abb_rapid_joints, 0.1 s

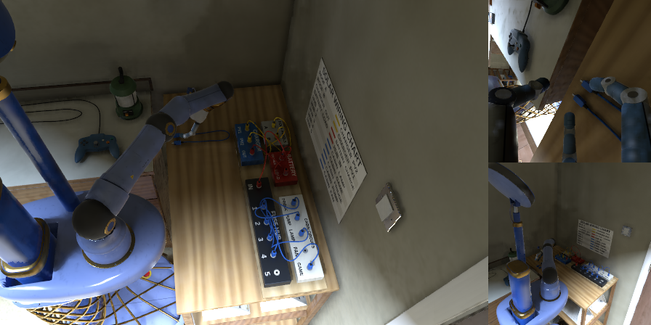R joints -58 80 -29 35 -120 -105 -136, 299 496 855, -72 1 -69, 69 -9 -72, 65, tips 0 -40 147, 35 20 147, -35 20 146. Torso joints 528. Base. Camera 350 -536 2098, 12 55 -83, 99 -15 4
MoveAbsJ [-57.9,79.8,-28.8,35.5,-120.2,-105.0,-135.7], vmax, fine, tool0;
g_MoveTo 64.6;
Set_thumb [0.0,-40.2,146.6];
Set_index [34.8,20.2,146.6];
Set_middle [-35.1,20.1,146.4];
Set_torso [527.9];
Set_base [0.0,0.0,0.0];

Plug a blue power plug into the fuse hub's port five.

MoveAbsJ [-57.4,83.4,-27.4,31.9,-119.4,-104.2,-139.0], vmax, fine, tool0;
Set_thumb [0.0,-39.7,146.5];
Set_index [35.3,20.5,146.5];
Set_middle [-35.6,20.3,146.3];
Set_base [0.1,0.0,0.0];
